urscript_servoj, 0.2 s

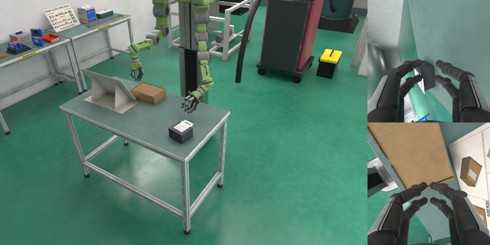R joints -11 6 65 30 45 -127 77, 571 -103 142, 1 0 -100, 93 -36 1, 5, tips 19 -10 147, 18 11 146, -18 10 147, -18 -11 146. L joints 37 16 22 47 74 -61 -60, 680 438 92, 85 -19 -48, -46 17 -87, 27, tips 18 22 147, 18 -22 147, -18 -22 147, -18 22 147. Torso joints 766. Base. Camera 2087 1402 1182, -67 -47 -58, -56 83 -3
servoj([-0.1887, 0.1087, 1.1416, 0.5314, 0.7870, -2.2158, 1.3406]) # right
rq_move(245) # right
set_thumb([0.019, -0.010, 0.147]) # right
set_index([0.018, 0.011, 0.146]) # right
set_middle([-0.018, 0.010, 0.147]) # right
set_ring([-0.018, -0.011, 0.146]) # right
servoj([0.6440, 0.2786, 0.3824, 0.8145, 1.2885, -1.0635, -1.0557]) # left
rq_move(200) # left
set_thumb([0.018, 0.022, 0.147]) # left
set_index([0.018, -0.022, 0.147]) # left
set_middle([-0.018, -0.022, 0.147]) # left
set_ring([-0.018, 0.022, 0.147]) # left
set_torso([0.766])
set_base([0.000, 0.000, 0.0000])

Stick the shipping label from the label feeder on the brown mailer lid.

servoj([-0.1763, 0.1406, 1.1256, 0.5127, 0.7845, -2.2134, 1.3430]) # right
set_thumb([0.018, -0.010, 0.146]) # right
set_index([0.018, 0.011, 0.147]) # right
set_ring([-0.018, -0.010, 0.147]) # right
servoj([0.7051, 0.3950, 0.2770, 0.7164, 1.4216, -1.0359, -1.1726]) # left
rq_move(199) # left
set_middle([-0.018, -0.022, 0.146]) # left
set_ring([-0.018, 0.022, 0.146]) # left
set_base([0.000, 0.000, 0.0003])
